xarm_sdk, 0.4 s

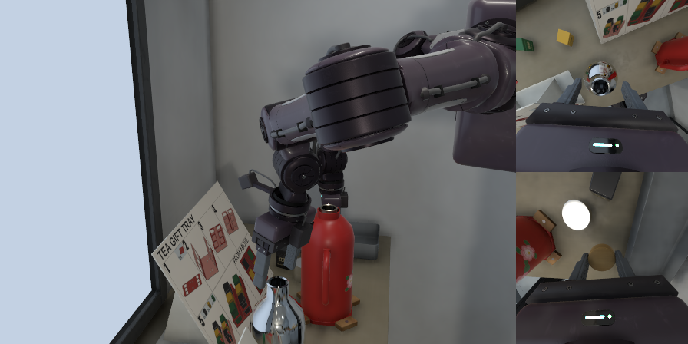R 489 -231 115, -1 -1 -100, 44 -90 0, 47. L 372 287 282, 21 -3 -98, -17 -99 0, 75. Base. Camera -41 1032 761, 49 -81 -33, -86 -51 -1
right.set_servo_cartesian([489.0, -231.0, 114.9, 179.9, 0.8, 26.4])
right.set_gripper_position(365)
left.set_servo_cartesian([371.9, 287.0, 282.2, -179.9, -12.1, -9.6])
left.set_gripper_position(580)
base.move(0.0, 0.0, 0.0)

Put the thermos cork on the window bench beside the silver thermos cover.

right.set_servo_cartesian([490.2, -228.6, 46.8, 179.9, 0.3, 26.3])
right.set_gripper_position(342)
left.set_servo_cartesian([372.2, 287.1, 282.0, -179.9, -12.1, -9.6])
base.move(0.1, -0.1, 0.0)
